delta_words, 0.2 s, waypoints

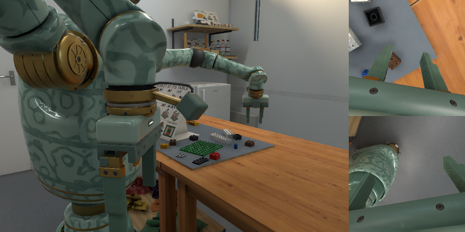R -55 181 326, 0 100 0, -20 0 -98, 110. L 373 268 1184, 4 99 16, 98 -1 -20, 45. Base. Camera 386, 0 20 98, 100 1 0

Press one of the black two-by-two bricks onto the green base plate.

R right 0 L left 34 up 25 away 27 tipaway 13 ccw 11 tipright 1 B500500501
